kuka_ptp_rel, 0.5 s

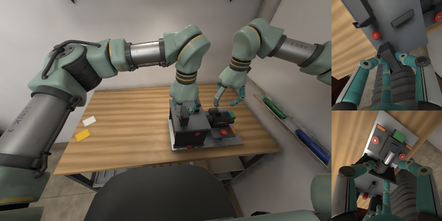R joints 106 53 -93 105 -119 120 11, 471 -293 996, 0 0 -100, -100 0 0, 59, tips 0 -38 147, 32 19 146, -33 19 146. L joints 101 -1 -83 92 -119 118 -36, 412 -100 998, 0 0 -100, 0 -100 0, 12, tips 0 29 146, 6 -4 146, -5 -4 147. Torso joints 304. Base. Head -6 46. Camera 107 -10 1340, 69 -7 -72, -10 -100 0

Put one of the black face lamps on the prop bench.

R: PTP_REL {A1 0.06, A2 0.04, A3 0.04, A4 0.21, A5 0.00, A6 0.05, A7 0.15}
R: GRIP(59.4)
L: PTP_REL {A1 1.55, A2 -0.14, A3 0.52, A4 -0.71, A5 1.02, A6 0.78, A7 -0.71}
L: GRIP(15.6)
